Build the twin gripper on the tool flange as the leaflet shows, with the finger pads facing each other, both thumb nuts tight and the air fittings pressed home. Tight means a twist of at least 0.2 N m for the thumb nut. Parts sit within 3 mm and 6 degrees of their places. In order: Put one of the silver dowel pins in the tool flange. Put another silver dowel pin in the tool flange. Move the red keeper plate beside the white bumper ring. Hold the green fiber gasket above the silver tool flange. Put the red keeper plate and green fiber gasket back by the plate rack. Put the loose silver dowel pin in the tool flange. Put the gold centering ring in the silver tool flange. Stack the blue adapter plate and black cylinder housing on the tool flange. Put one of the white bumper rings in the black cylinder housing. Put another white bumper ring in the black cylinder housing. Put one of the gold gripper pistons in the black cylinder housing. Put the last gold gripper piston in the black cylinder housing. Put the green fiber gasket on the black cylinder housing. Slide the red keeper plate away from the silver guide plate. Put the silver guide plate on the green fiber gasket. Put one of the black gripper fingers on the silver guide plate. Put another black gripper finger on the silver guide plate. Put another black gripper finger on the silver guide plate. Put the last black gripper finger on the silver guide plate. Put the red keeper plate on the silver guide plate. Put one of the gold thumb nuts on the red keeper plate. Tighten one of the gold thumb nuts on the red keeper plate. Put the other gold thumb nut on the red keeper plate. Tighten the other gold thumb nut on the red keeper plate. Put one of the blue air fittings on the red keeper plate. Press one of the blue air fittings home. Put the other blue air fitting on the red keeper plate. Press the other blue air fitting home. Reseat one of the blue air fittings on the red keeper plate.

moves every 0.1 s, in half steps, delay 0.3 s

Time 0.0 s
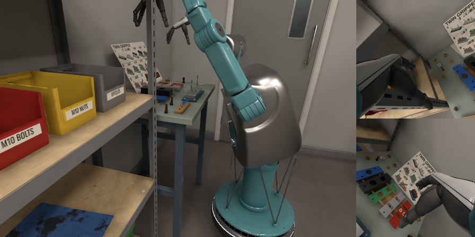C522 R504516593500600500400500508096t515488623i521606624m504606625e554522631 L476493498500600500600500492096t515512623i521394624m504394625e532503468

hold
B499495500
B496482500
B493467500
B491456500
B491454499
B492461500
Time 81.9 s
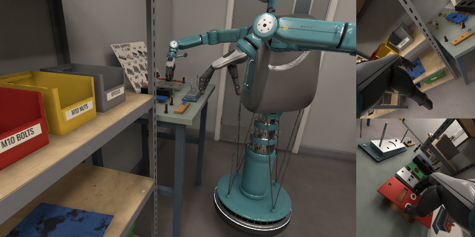C522 R492574617500600500472500404042t515516624i524573625m507573624e563509653 L539544432500600500600500493096t515512623i521394624m504394625e632501408

R500510500
R500510500
R500510500
R500508500
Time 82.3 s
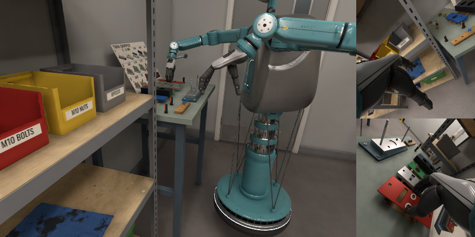C522 R492576617500600500472500404042t515516624i524573625m506573624e563510653 L539544432500600500600500493096t515512623i521394624m504394625e632501408

R500504500
R500504500
R500504500
R500504500
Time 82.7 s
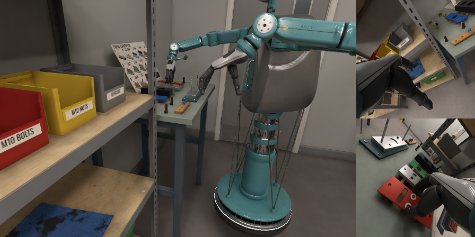C522 R492578617500600500472500404042t515516624i524573625m506573624e563511653 L539544432500600500600500493096t515512623i521394624m504394625e632501408

hold
hold
R502500499
hold
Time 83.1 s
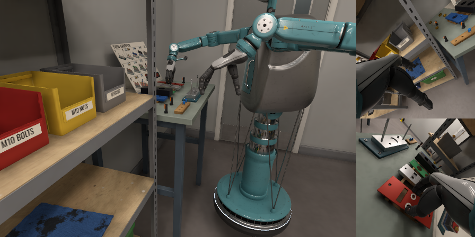C522 R492579617500600500472500404042t515516624i524573625m506573624e563512653 L539544432500600500600500493096t515512623i521394624m504394625e632501408

Rt503520496i499491498m500491498
R500500500t501507499i500497499m500497499
Rt500499500i500501500m500501500
Rt499499500
Rt499498500i500502500m500502500
Rt500496500i500503500m500503500
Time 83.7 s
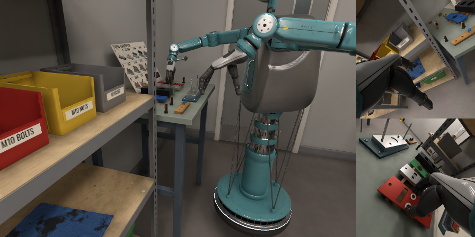C522 R492579617500600500472500404042t515516624i524573625m507573625e563512653 L539544432500600500600500493096t515512623i521394624m504394625e632501408

Rt500493500i500507500m500506500
Rt500487500i500512501m500512501
Rt500491500
Rt500495500i500507500
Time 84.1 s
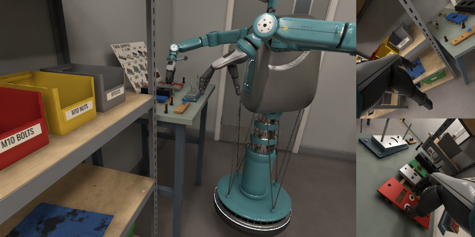C522 R492579617500600500472500404044t515515624i524575625m506575625e563512653 L539544432500600500600500493096t515512623i521394624m504394625e632501408

Rt501500500m500503500
Rt500501500
hold
hold
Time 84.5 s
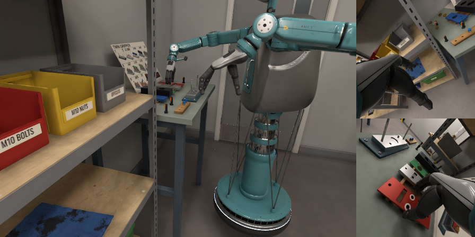C522 R492579617500600500472500404067t515505624i524586626m506586625e563512653 L539544432500600500600500493096t515512623i521394624m504394625e632501408

R500502504t500504500i500498500m500498500
R501502506t500508500i500496500m500496499
R501504506t500503500i500498500m500499500
R502506504t500499500i500501500
R501508502i500501500
R501508502i500501500
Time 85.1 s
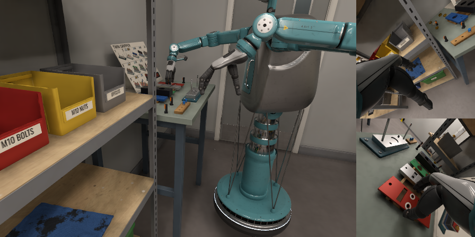C522 R492580617500600500472500404062t515508624i524586625m506586625e563512653 L539544432500600500600500493096t515512623i521394624m504394625e632501408

R500508500e496498495
R500508500
hold
R500504500
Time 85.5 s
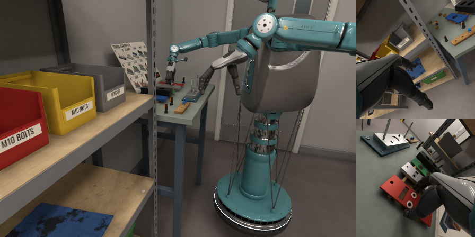C522 R493581618500600500472500404063t515508624i524586625m507586625e563513653 L539544432500600500600500493096t515512623i521394624m504394625e632501408

hold
hold
Rt500503500i500497500m500497500
Rt500506500i500494500m500495500
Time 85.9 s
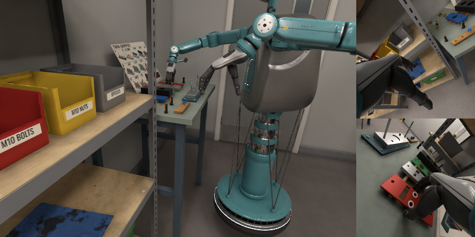C522 R492582618500600500472500404063t515508624i524586625m507586625e563513652 L539544432500600500600500493096t515512623i521394624m504394625e632501408

Rm500495500
Rt500505500i500495500m500495500
Rt500499500i500495500m500495500
Rt500502500i500499500m500499500
Rt500509499i500497500m500497499
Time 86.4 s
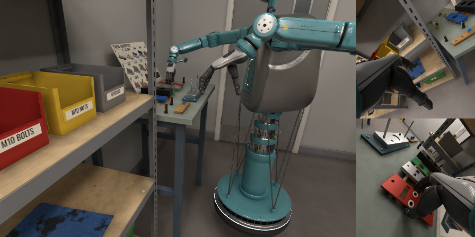C522 R492582618500600500472500404054t515512624i524581625m506581625e563513652 L539544432500600500600500493096t515512623i521394624m504394625e632501408

Rt501517499i499495500m500496499
Rt501518498i499493499m500494498
Rt501517498i499491499m500491498
hold
hold
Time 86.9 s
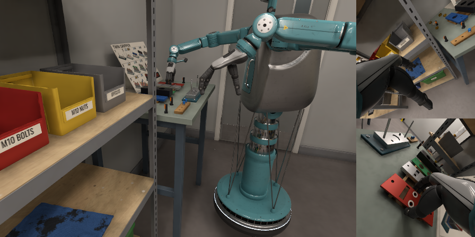C522 R492582618500600500472500404052t515513624i524580625m507580625e563513652 L539544432500600500600500493096t515512623i521394624m504394625e632501408

R500496500
R500492500
R500490500
R500488500
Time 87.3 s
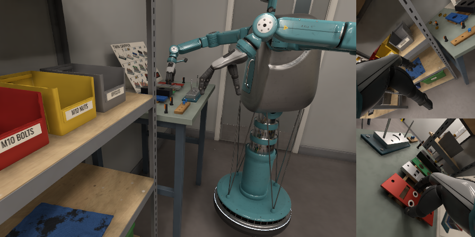C522 R492582618500600500472500404051t515514624i524580625m507580625e563513652 L539544432500600500600500493096t515512623i521394624m504394625e632501408

R500482500
R500476500
R500474500
R500474500
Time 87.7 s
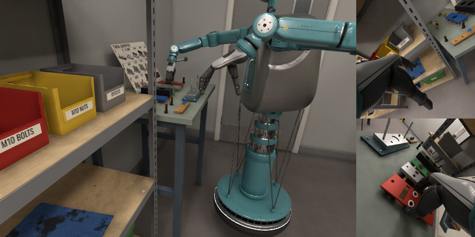C522 R492580618500600500472500404051t515514624i524579625m507579625e563511653 L539544432500600500600500493096t515512623i521394624m504394625e632501408

R500484500
R500494500
hold
hold
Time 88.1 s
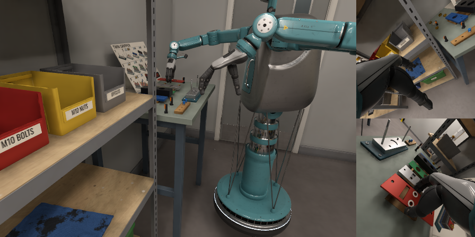C522 R492575618500600500472500404051t515514624i524579625m507579625e564510654 L539544432500600500600500493096t515512623i521394624m504394625e632501408

R504484500500504500500
R511466504500512500500
R517458507500520500500
R523460511500524500500e541468534
R527474516500528500500
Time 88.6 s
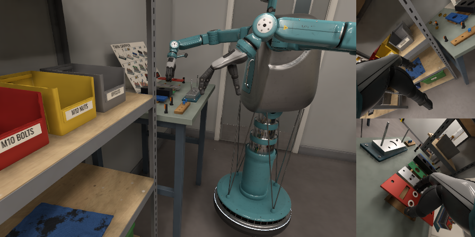C522 R493574618500600500471500404051t515514624i524579625m507579625e564509654 L539544432500600500600500493096t515512623i521394624m504394625e632501408

R530490517499532498500
R531500518499532498500
R531500518500532500500
R530498517500532500500
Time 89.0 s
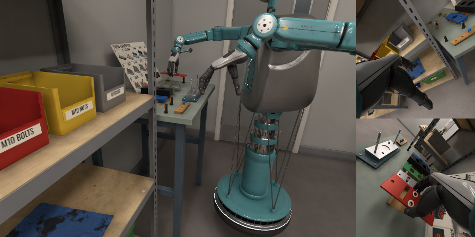C522 R497566621500600500454500411051t515514624i524579625m507579625e573503661 L539544432500600500600500493096t515512623i521394624m504394625e632501408

R530498517498532501500
R531498518500532500500
R528498517500532500500
R528498517500532500500
